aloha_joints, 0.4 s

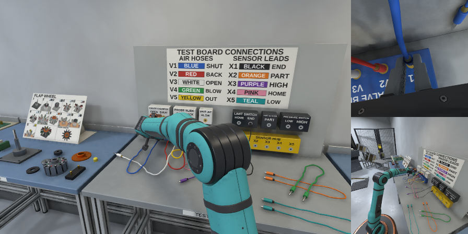R joints -34 19 89 -52 39 71, 880 416 69, 78 -7 -62, 10 100 0, 13. Base. Camera -167 163 563, 93 14 -33, 14 -99 -1
[-0.591, 0.333, 1.552, -0.900, 0.688, 1.243, 0.12, 0.000, 0.000, 0.000]

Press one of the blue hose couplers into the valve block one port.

[-0.582, 0.346, 1.532, -0.892, 0.683, 1.227, 0.00, 0.000, 0.000, 0.000]
